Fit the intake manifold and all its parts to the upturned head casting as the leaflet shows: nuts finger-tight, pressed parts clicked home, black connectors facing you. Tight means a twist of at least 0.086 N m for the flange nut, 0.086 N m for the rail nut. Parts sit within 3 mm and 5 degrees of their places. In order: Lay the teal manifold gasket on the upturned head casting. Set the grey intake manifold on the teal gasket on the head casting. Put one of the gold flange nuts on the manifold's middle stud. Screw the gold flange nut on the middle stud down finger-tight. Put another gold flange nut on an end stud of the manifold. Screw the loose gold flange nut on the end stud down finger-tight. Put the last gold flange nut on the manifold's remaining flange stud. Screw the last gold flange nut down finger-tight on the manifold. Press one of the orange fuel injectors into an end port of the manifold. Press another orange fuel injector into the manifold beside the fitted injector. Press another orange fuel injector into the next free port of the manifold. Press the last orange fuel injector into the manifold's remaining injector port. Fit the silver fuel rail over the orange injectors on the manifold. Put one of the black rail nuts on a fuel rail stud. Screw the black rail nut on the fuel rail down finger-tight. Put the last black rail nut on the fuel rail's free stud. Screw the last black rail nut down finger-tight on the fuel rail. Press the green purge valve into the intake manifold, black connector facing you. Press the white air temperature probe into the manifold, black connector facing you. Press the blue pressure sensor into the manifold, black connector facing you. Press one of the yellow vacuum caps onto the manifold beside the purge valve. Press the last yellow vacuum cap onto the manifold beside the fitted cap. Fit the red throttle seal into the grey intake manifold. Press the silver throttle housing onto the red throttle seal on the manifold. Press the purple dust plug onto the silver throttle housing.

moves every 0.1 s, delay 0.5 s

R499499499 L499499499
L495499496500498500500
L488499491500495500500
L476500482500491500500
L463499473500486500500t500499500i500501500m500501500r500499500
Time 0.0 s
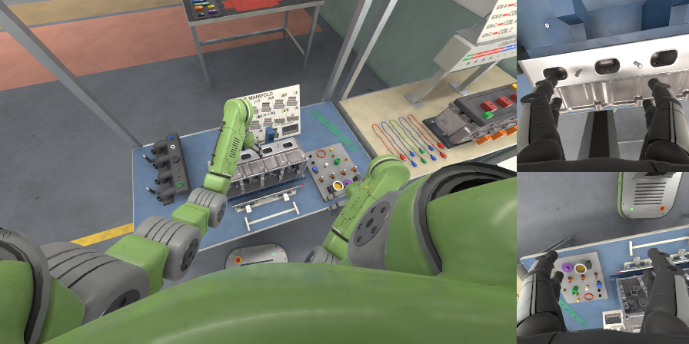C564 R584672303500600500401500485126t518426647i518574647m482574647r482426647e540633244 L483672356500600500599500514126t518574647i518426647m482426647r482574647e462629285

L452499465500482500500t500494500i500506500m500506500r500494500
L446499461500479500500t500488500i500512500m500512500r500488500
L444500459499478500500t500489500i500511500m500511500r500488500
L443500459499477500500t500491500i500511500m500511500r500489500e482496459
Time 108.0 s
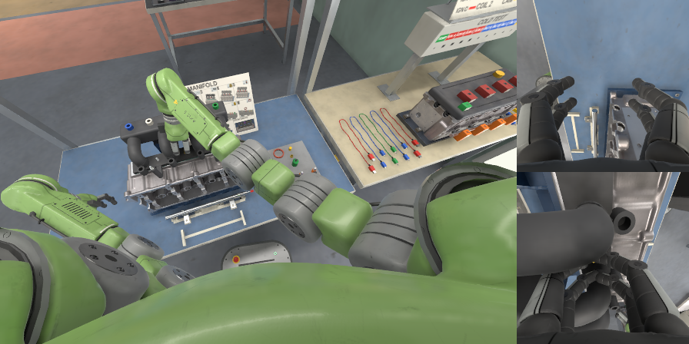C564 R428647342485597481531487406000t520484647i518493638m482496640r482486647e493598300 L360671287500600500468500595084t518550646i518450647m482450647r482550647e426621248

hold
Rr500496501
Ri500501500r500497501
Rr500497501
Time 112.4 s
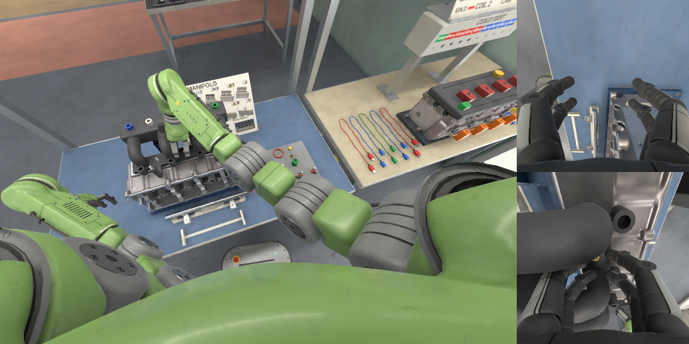C564 R427647343481597483531489406015t519480649i518511647m482510647r482482648e493600300 L360671287500600500467500595084t518550646i518450647m482450647r482550647e426622248

R503503494505499494500t498530487r500496502
R502502498506499493500t498531486r500491504
R500501503509499494500t499527486r500491503
R499501507511500494500t500517490
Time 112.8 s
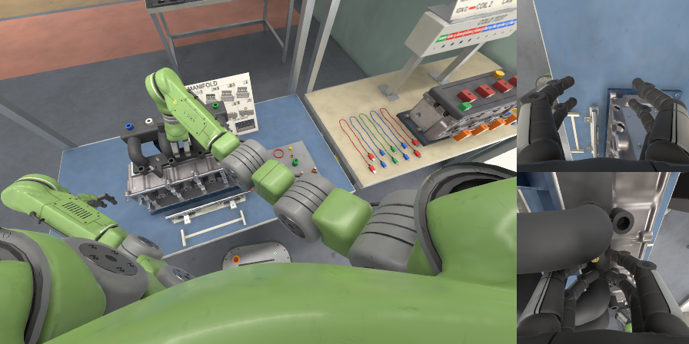C564 R428647342486597482532487406015t519480649i518511647m482510647r482490647e493598300 L361671287500600500468500595084t518550646i518450647m482450647r482550647e426621248

R500500507t501490504
R501500504503500499500t501484508
Rt501485507
Rt501492504
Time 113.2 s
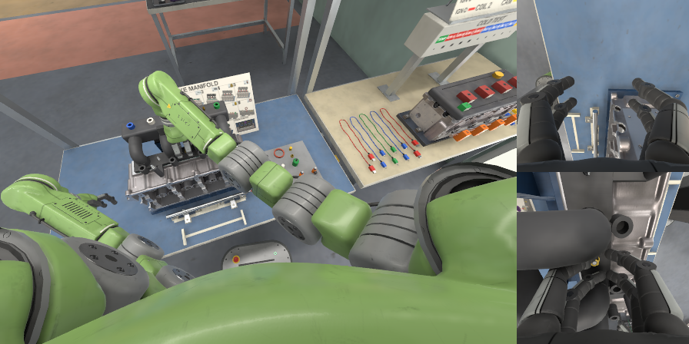C564 R430648344495599490532492406002t517493646i518511647m482512647r482495645e491597299 L361671288501600500468500595084t518550646i518450647m482450647r482550647e427622249

hold
hold
R501498498t500499500
hold
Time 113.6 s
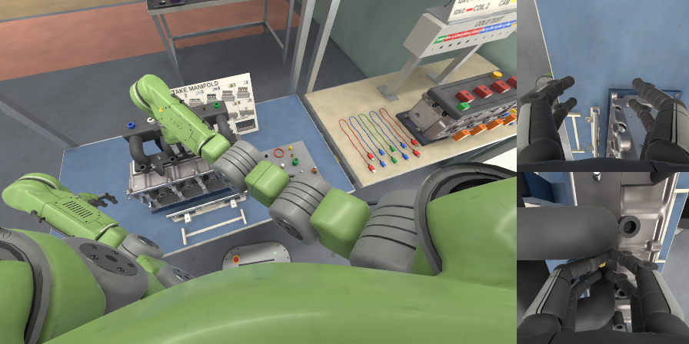C564 R429649348500600500532500405002t517495645i518512647m482511647r482490646e489596299 L361671289500600500468500595084t518550646i518450647m482450647r482550647e427622251

R501497499 L501497500
R502492499e499490501 L501491500e499492501
R502483499e499482501 L501483499e499484501
R502475499e499476501 L501476499e499478501
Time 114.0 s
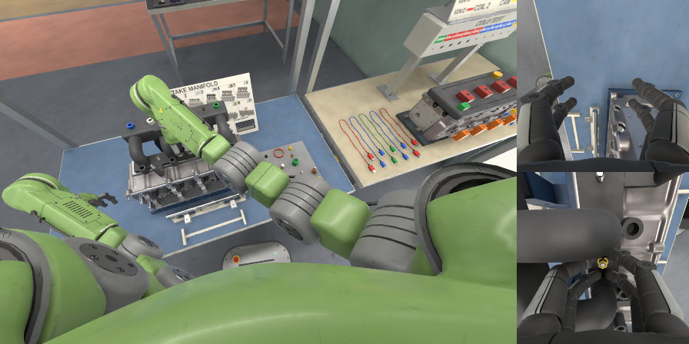C564 R429649348500600500532500405006t518490647i518511647m482511647r482489646e489596299 L361671289500600500468500595084t518550646i518450647m482450647r482550647e427622250

R502472498e498475501 L502472498e499476501
R501471498e498473501 L502471499e498474501
R502474499e498474501 L501474499e498476501
R502477499e499475501 L501477500e498477501
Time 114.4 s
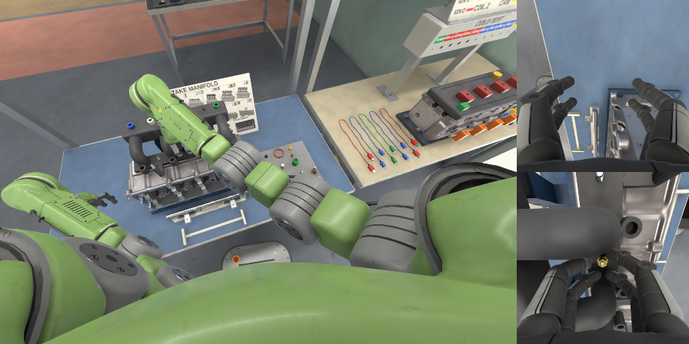C564 R429648348500600500532500405007t518489647i518511647m482511647r482489646e489596299 L361671289501600500468500595084t518550646i518450647m482450647r482550647e427621250

R502478499e499476501 L501477500e499477501
R501481499e499478501 L501481499e499479501
R501488499e499484501 L501488499e499486500
hold
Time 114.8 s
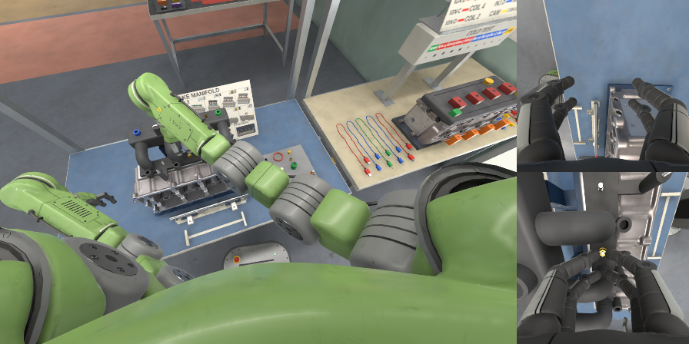C564 R429647348500600500532501405007t518489647i518511647m482511647r482489646e489596299 L361670289500600500467500595084t518550646i518450647m482450647r482550647e427621251

hold
R502499499
hold
hold
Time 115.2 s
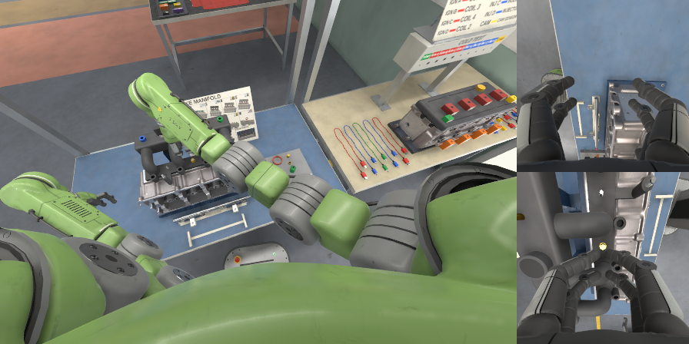C564 R429647348500600500532500405007t518489647i518511647m482511647r482489646e489595299 L361670289500600500468500595084t518550646i518450647m482450647r482550647e427621250

R502493498
R502488498
R501485499
R501486499
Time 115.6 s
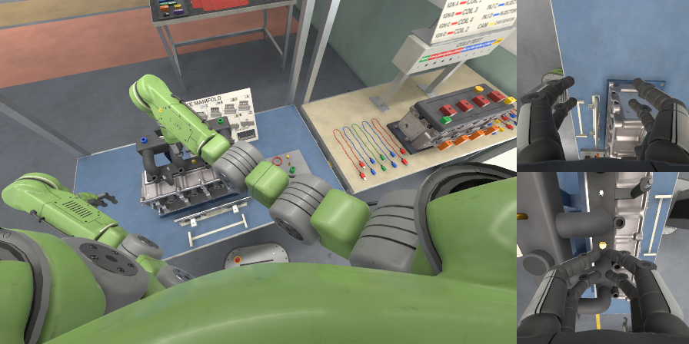C564 R429648348500600500532500405007t518489647i518511647m482511647r482489646e489596299 L361671289501600500468500595084t518550646i518450647m482450647r482550647e427621250

hold
R502496499
hold
hold
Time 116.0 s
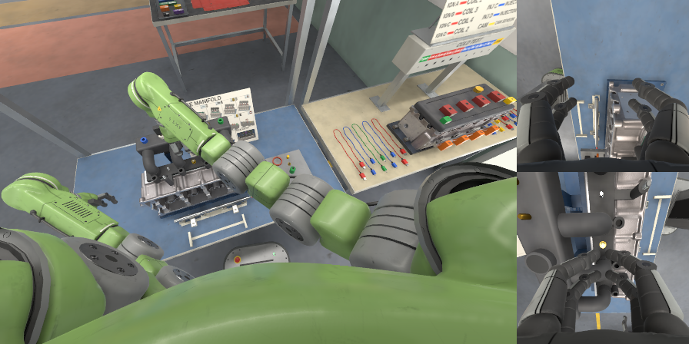C564 R429646348500600500532501405007t518489647i518511647m482511647r482489646e489595299 L361671289501600500468500595084t518550646i518450647m482450647r482550647e427621250

B500501500
B504508501
B511519502
B517531502
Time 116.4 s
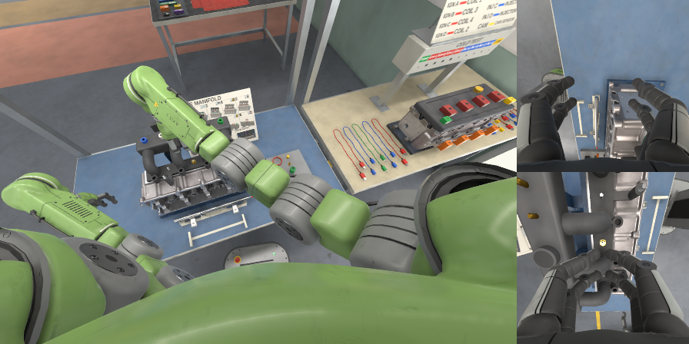C564 R429642348500600500532500405007t518489647i518511647m482511647r482489646e489593299 L361671289501600500468500595084t518550646i518450647m482450647r482550647e427621250

B521538502
B521539502
B519534502
B512523501
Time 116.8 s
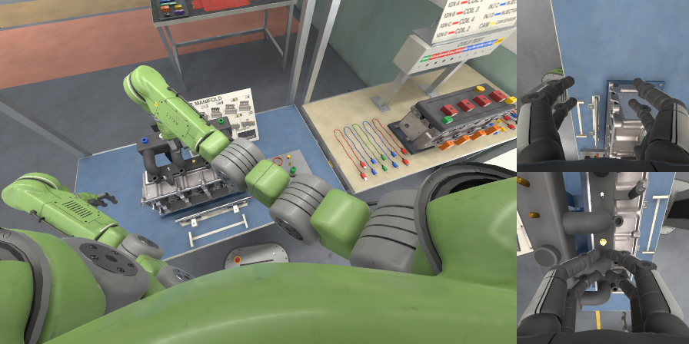C564 R428642348499600501532501405007t518489647i518511647m482511647r482489646e486593301 L360670289500600500468499595084t518550646i518450647m482450647r482550647e424621252

hold
hold
hold
hold
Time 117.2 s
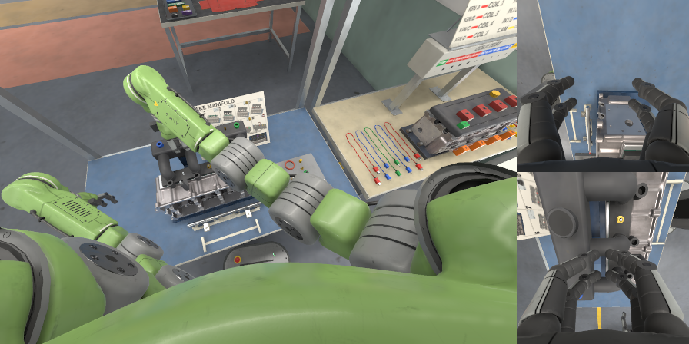C564 R430643348500600500532500405007t518489647i518511647m482511647r482489646e492593298 L361672289501600500468500595084t518550646i518450647m482450647r482550647e430621249

hold
hold
hold
hold
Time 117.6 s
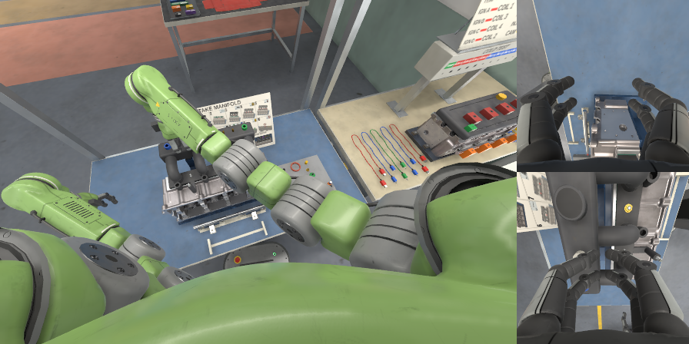C564 R431642347500600501532501405007t518489647i518511647m482511647r482489646e491594299 L362670288500600500468500595084t518550646i518450647m482450647r482550647e429621250

R505497497
hold
Rt500499500i500501500m500501500r500499500
R506500498500501500500t500497500i500503500m500503500r500497500
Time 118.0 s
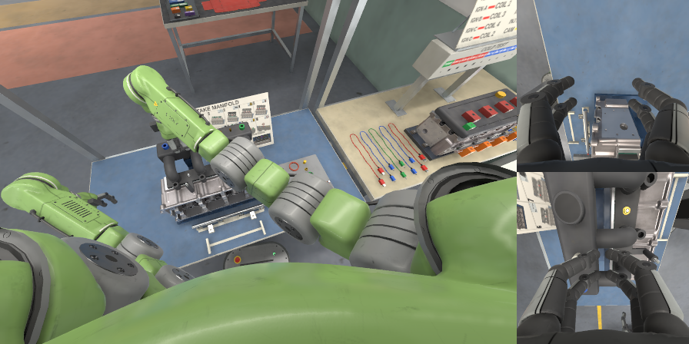C564 R429643348500600500532500405007t518489647i518511647m482511647r482489646e489593299 L361671289501600500468500595084t518550646i518450647m482450647r482550647e427621250

R512502497500502500500
R527504495500503500500
R544504493500505500500
R557506491500507500500r500499500
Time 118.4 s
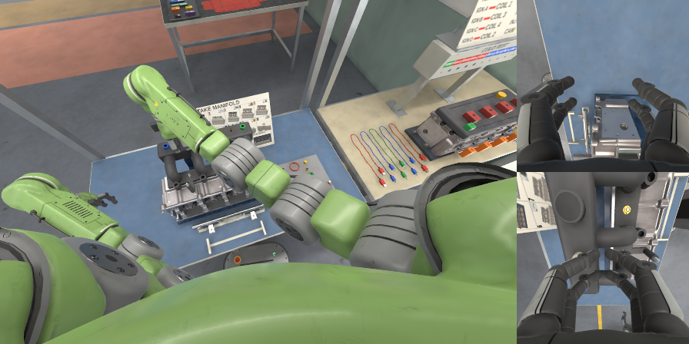C564 R429642348499600501532501405007t518489647i518511647m482511647r482489646e489593299 L361671289500600500468500595084t518550646i518450647m482450647r482550647e427621250

R564507490500508500500
R566508489500509500500
R566508489500509500500
R565509490499509499500
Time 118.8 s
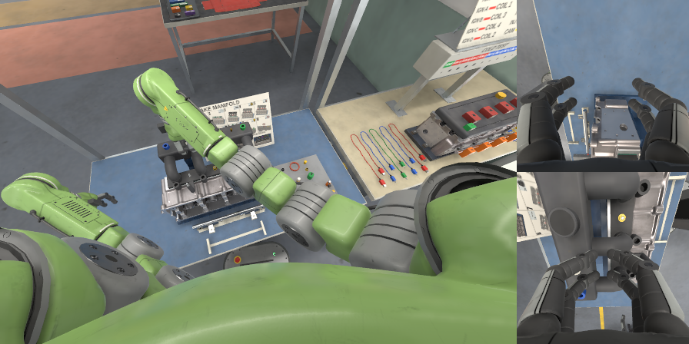C564 R438643346499600501529501404012t518486647i518514647m482514647r482487646e494598297 L361671289501600500468500595084t518550646i518450647m482450647r482550647e428621250

R565509490499508499500
R565512490499508499500
R564516490500508499500
R562522490500508499500
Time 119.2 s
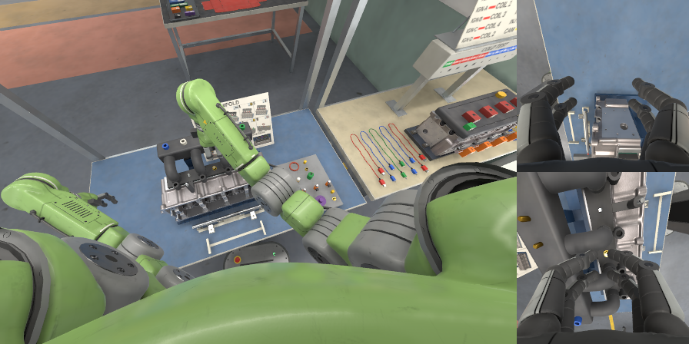C564 R462646343497600502517503402012t518486647i518514647m482514647r482486646e510611290 L361671289501600500468500595084t518550646i518450647m482450647r482550647e426621251

R560527491500508499500
R558532491500508499500
R556535491500508499500
R556535491500507499500
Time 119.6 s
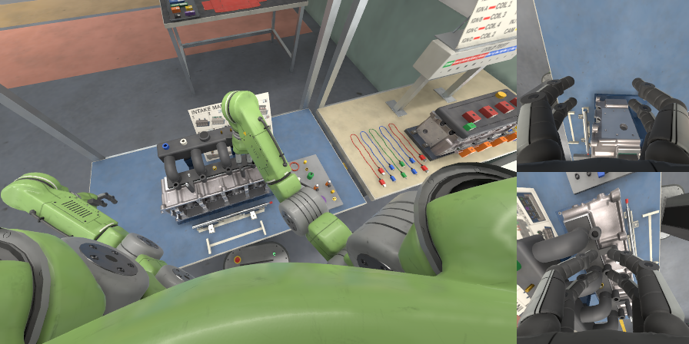C564 R492652338497600503504503400012t518486647i518514647m482514647r482486646e532619276 L361671289501600500468500595084t518550646i518450647m482450647r482550647e426621251

R556534491500507499500
R557535491500508499500
R557535490501508499500
R556534491501507500500
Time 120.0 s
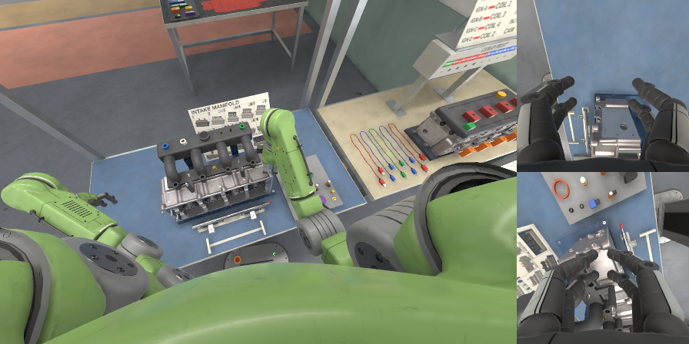C564 R513662336497600504494503400012t518486647i518514647m482514647r482486646e540626268 L360671289501600500468500595084t518550646i518450647m482450647r482550647e426621251

R556534491501507500500
R556534491501507499500
R556534491501507499500
R556534491501508499500
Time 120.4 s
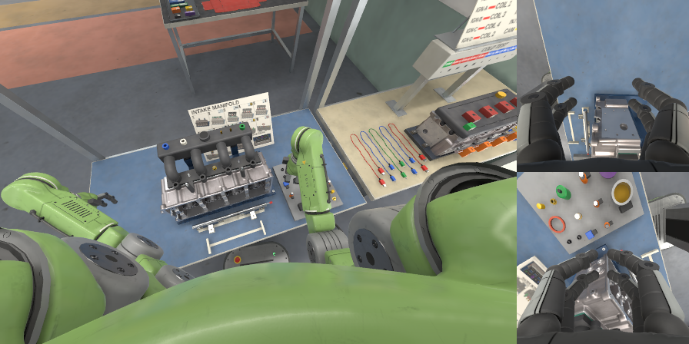C564 R537677332498600504483503402012t518486647i518514647m482514647r482486646e546634257 L360671289501600500468500595084t518550646i518450647m482450647r482550647e426621251

R556534491501508499500
R556535491501507499500
R556534491501507499500
R553532492501507498500
